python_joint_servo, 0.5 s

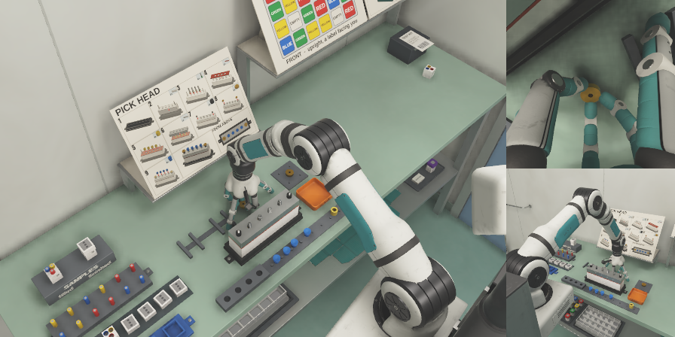R joints 13 58 81 0 41 -10, 659 -133 18, 0 0 -100, 100 -6 0, 23, tips 0 -19 146, 95 -31 143, 12 16 146, -11 16 147, -96 -31 142. Torso joints 791. Camera -5 597 1409, 41 -48 -78, -76 -65 0
arm.servo_j([0.221, 1.011, 1.422, 0.007, 0.709, -0.171])
arm.gripper.move(0.023)
arm.move_thumb(0.000, -0.019, 0.146)
arm.move_index(0.095, -0.031, 0.143)
arm.move_middle(0.012, 0.016, 0.146)
arm.move_ring(-0.011, 0.016, 0.147)
arm.move_little(-0.096, -0.031, 0.142)
torso.move(0.791)

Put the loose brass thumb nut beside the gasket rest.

arm.servo_j([0.221, 1.016, 1.418, 0.007, 0.707, -0.172])
arm.gripper.move(0.034)
arm.move_thumb(0.000, -0.024, 0.146)
arm.move_index(0.098, -0.032, 0.142)
arm.move_middle(0.015, 0.020, 0.146)
arm.move_ring(-0.015, 0.021, 0.146)
arm.move_little(-0.098, -0.032, 0.141)
